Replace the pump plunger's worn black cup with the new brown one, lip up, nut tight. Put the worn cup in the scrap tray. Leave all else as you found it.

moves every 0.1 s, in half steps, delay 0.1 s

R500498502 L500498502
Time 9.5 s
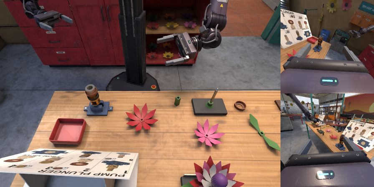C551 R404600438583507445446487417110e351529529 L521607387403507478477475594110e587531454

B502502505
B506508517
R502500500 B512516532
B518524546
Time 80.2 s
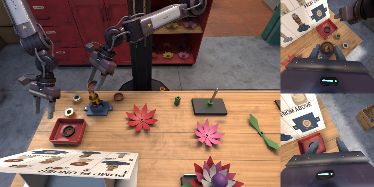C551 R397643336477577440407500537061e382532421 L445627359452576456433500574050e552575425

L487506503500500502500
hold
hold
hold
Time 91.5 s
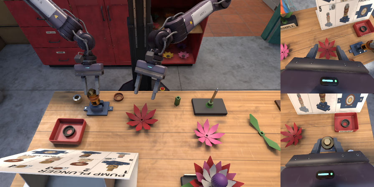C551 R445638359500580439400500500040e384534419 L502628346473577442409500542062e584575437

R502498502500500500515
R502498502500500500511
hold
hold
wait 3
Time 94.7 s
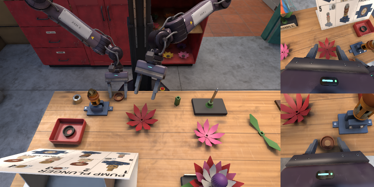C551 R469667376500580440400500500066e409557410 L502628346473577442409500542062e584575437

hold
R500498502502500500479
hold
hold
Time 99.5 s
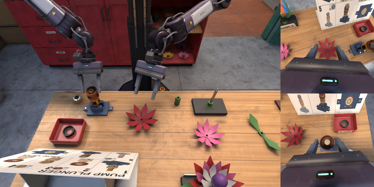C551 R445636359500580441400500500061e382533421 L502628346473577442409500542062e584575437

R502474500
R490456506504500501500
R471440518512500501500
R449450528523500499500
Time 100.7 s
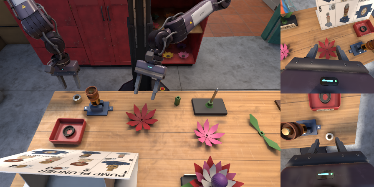C551 R417646373500600491400501503055e381529421 L502628345473577442409500542062e584575437

R496556509514500501500
R499532506
R501510504
R501500504
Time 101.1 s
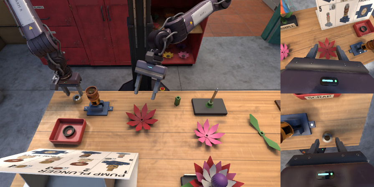C551 R416658374500600500400500503055e385534417 L502628346473577442409500542062e584575437

hold
hold
R502516500
R502532502
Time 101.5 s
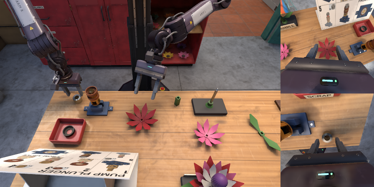C551 R416658375500600500400500503055e386535417 L502628346473577442409500542062e584575437

R501534504
R502528502
R502514500
R502502502
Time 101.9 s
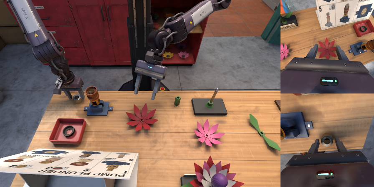C551 R416665375500600500400500503055e389539415 L502628346473577442409500542062e584575437

hold
R502498502500500500460
R502498502500500500460
R502498500500500500460
hold
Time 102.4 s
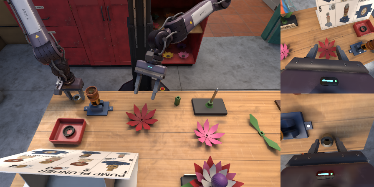C551 R416666375500600500400500503054e389539415 L502628346473577442409500542062e584575437

R502498502500500500460
R502498502500500500490
R502498502500500500490
R502498502500500500490
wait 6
R502478502500498500500
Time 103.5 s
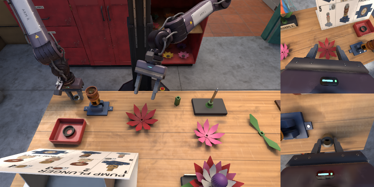C551 R416666375500600500400500503040e389539415 L502628346473577442409500542062e584575437

R503456503500494500500
R506438499500482502500
R509428498500470502500
R511428494500464500500
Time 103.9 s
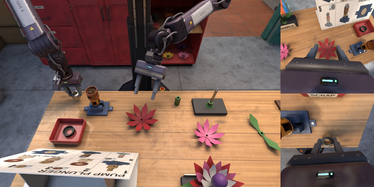C551 R417654375499600500401499490040e384532417 L502628346473577442409500542062e584575437

R516434493500462500500
R520438492500462500500
R524440491500462500500
R529442488502462500500e503476484
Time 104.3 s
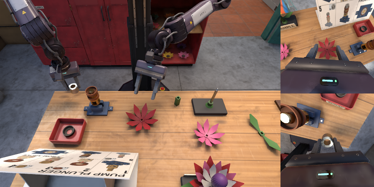C551 R421640372500600500408500461040e382526418 L502628346473577442409500542062e584575437

R534444485502462500500e509478477
R539450482500462500500e514486474
R543454481500462500500e516490473
R547460480500464500500e521494468
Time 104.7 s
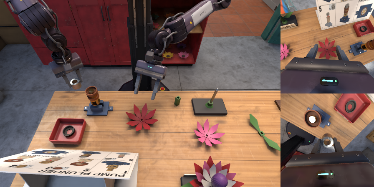C551 R429629368500600500423500436040e384522413 L502628346473577442409500542062e584575437

R552466479500464500500e527494463
R557476476500464500500e537498455
R557488472500466500500e541502454
R546504479500478500500e537510463
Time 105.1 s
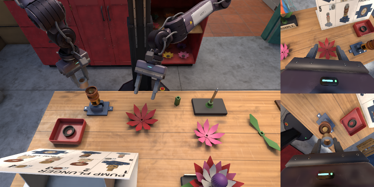C551 R441624362500600500444500417040e391521405 L502628346473577442409500542062e584575437

R529514488500490500500e528508473
R513510497e515506487
hold
hold
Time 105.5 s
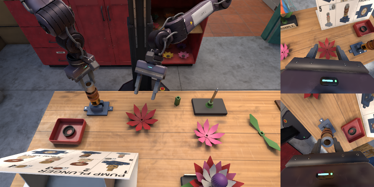C551 R445627360500600501448500415040e394523402 L502628345473577442409500542062e584575437

hold
R502506502
R502514502
R502516502
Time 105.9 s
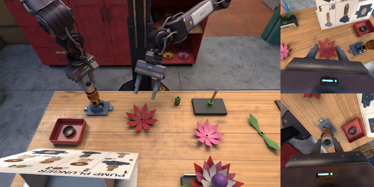C551 R444628361500600501447500415040e395524402 L502628346473577442409500542062e584575437

R503514503
R503508505
hold
hold
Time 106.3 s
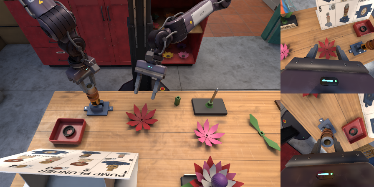C551 R445630361500600500448500415040e395524401 L502628346473577442409500542062e584575437

R502504502500544500500
R502504502498588500500
R502504502498604500500
R502504502500604502500
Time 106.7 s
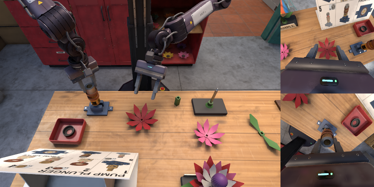C551 R445630361500600500412500452040e394527403 L502628346473577442409500542062e584575437

R502504500500604502500
R500504500500606502500e504514501
R500504500500606502500
R500504502500604502500
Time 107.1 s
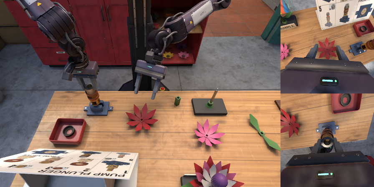C551 R445630361500600500404500529040e394530404 L502628346473577442409500542062e584575437

R500504502500604502500
R500504502500606502500
R500504502500606502500
R500504502500604502500
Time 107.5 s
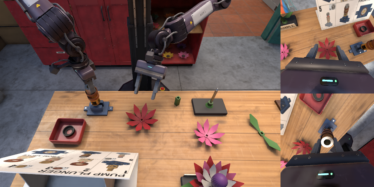C551 R445630361500600500454500589040e394534406 L502628346473577442409500542062e584575437

R498504502500604502500e506512501
R498504502500606502500
R497504503502606502500
R499504504500604500500
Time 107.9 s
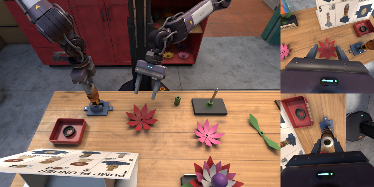C551 R445630360500600500531500595040e394537408 L502628346473577442409500542062e584575437

R499504504500604500500
R499504504502606500500
R499504504500606500500e506512501
R499504504500604500500e503502497
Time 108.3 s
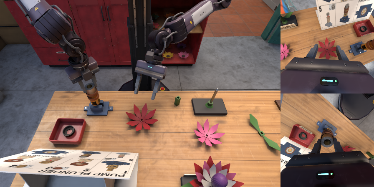C551 R445630360500600500590500544040e394540409 L502628346473577442409500542062e584575437

R499504504500604500500e503500495
R499504504500604500500
R501504504500604500500
R501504504500598500500
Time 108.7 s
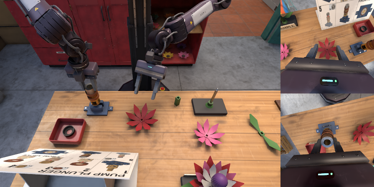C551 R445631360500600500595500468040e394541410 L502628346473577442409500542062e584575437

R501504504500562500500
hold
hold
hold
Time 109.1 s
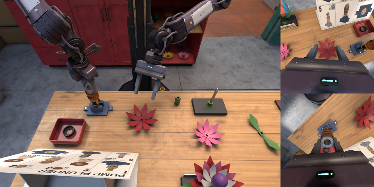C551 R445631360500600500583500444040e394542410 L502628346473577442409500542062e584575437

R501502504502502500514
R503500505502502500510
R503498505
R503498505500492500500
R502498502500454500500e502488490
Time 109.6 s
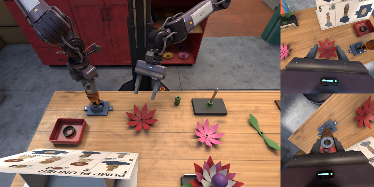C551 R445631361500600500583500444054e394542410 L502628345473577442409500542062e584575437

R502498502500412500500
R502498502500394500500
R502498502500392500500
R502498502500392500500
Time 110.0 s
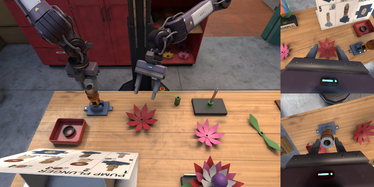C551 R445631361500600500600500506050e394539409 L502628346473577442409500542062e584575437

R502498502500392500500
R502498502500390500500e503482488
R500498502500390500500
R500498502500392500500
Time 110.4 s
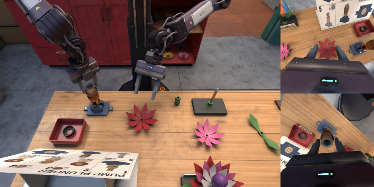C551 R445631360500600500562500578050e394535407 L502628346473577442409500542062e584575437

R502498502500392500500
R502498500500392500500
R502498502500392500500
R502498502500392500500e503482488
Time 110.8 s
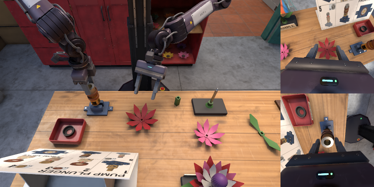C551 R445631360500600500484500599050e394533406 L502628346473577442409500542062e584575437

R502498502500392500500
R502498502500392498500
R502498502500390500500
R502498502500390500500
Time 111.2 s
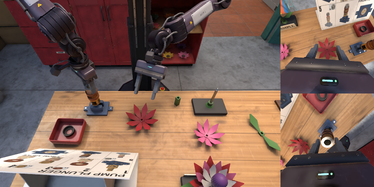C551 R445631361500600500416500555050e394529404 L502628346473577442409500542062e584575437

R503498503500392500500e507480487
R502498502500392500500
R502498502500392500500
R502498502500392498500
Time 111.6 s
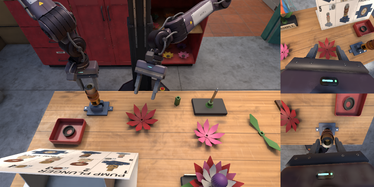C551 R445631361499600500403499474050e395525402 L502628346473577442409500542062e584575437

R502498500500392498500
R502498502500390500500
R502498502500390500500e512478484
R500498502500392500500
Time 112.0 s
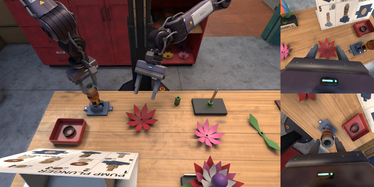C551 R445631361500600500455500411050e396521400 L502628346473577442409500542062e584575437

R502498502500392500500
R502498502500392500500
R502498502500400500481
R502498502500438500500
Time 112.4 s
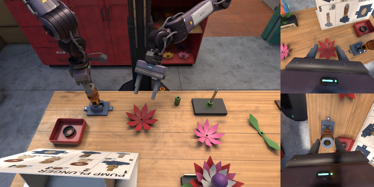C551 R445631361500600500534500406050e398517398 L502628346473577442409500542062e584575437

hold
R502498502500498500500
R502498502500508500500
R502498502500546500500
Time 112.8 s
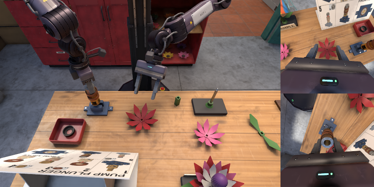C551 R445631361500600500550500414040e398517398 L502628346473577442409500542062e584575437

R502498502500588500500
R502498502500606500500
R502498502500608500500e499516504
R502498502500608500500
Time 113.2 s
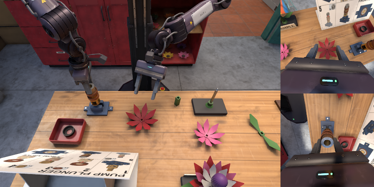C551 R445631361500600500487500401040e396521399 L502628346473577442409500542062e584575437

R502498502500608500500
R502498502500610502500
R502498502500610502500
R502498502500608502500
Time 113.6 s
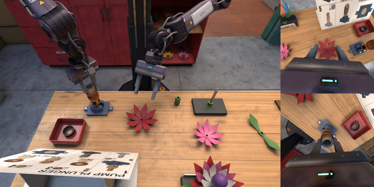C551 R445631360500600501418500443040e395525402 L502628346473577442409500542062e584575437

R502498502500608502500
R502498502500608502500e502512502
R502498502500608502500
R502498502500608502500
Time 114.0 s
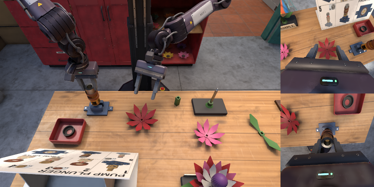C551 R445631360500600500403500522040e394528404 L502628346473577442409500542062e584575437

R502498502500608502500
R502498502500610502500
R502498502500610502500
R502498502502608502500e506512499
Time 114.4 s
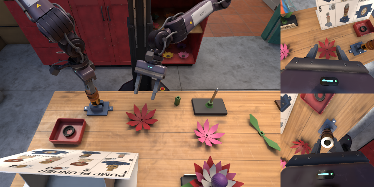C551 R445631360500600500452500587040e394533406 L502628346473577442409500542062e584575437

R503498503502608502500
R503498503502608502500
R503498503500608500500
R503498503500610500500
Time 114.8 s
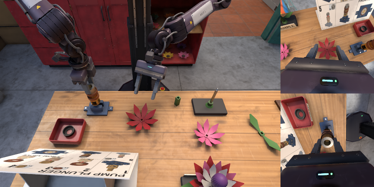C551 R445631361499600500532500595040e394536407 L502628346473577442409500542062e584575437

R502498502500610500500e504512501
R502498502500608500500
R502498502500608500500
R502498500500608500500
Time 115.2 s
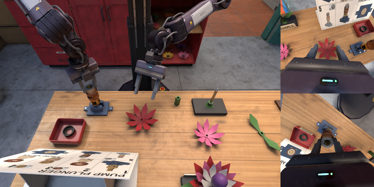C551 R445631361500600500592500540040e394539409 L502628346473577442409500542062e584575437

R502498500500610502500
R502498500500610502500
R502498502500600502514e506508501
R502498502500562502510
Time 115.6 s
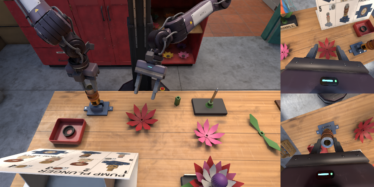C551 R445631361500600500591500459040e395542410 L502628346473577442409500542062e584575437

R502498502500522502500
hold
hold
hold
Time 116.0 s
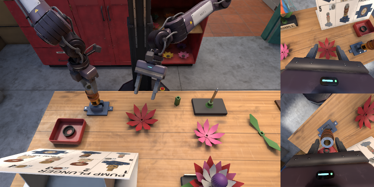C551 R445631361500600500582500443052e395542410 L502628346473577442409500542062e584575437

hold
hold
hold
R502498502500454500500
R502498502500406500500
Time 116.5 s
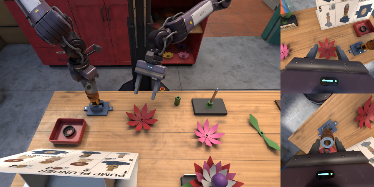C551 R445631361500600500590501456050e395542410 L502628346473577442409500542062e584575437

R500498502500392500500
R502498502500392500500
R502498500500392498500
R502498502500392500500e501482486
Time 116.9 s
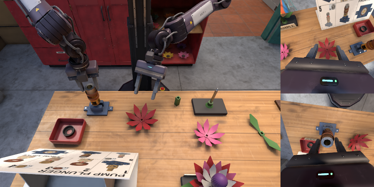C551 R445631360500600500593500536050e394539409 L502628346473577442409500542062e584575437

R502498502500390500500
R502498502500390500500
R502498502500392500500
R502498502500392500500
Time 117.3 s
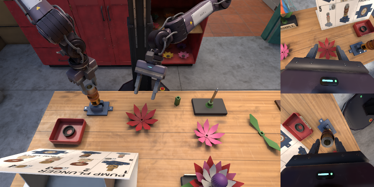C551 R445631361500600500535500594050e394535407 L502628346473577442409500542062e584575437

R502498502500392500500
R502498502500392500500e505482487
R502498502500392500500
R502498502500392500500
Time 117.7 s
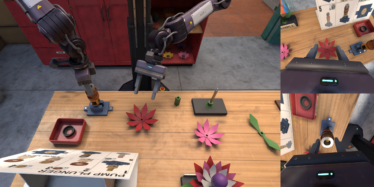C551 R445631360500600500455500589050e394532405 L502628346473577442409500542062e584575437

R502498502500390500500
R502498500500390500500
R502498502500392500500e507482487
R502498502500392500500
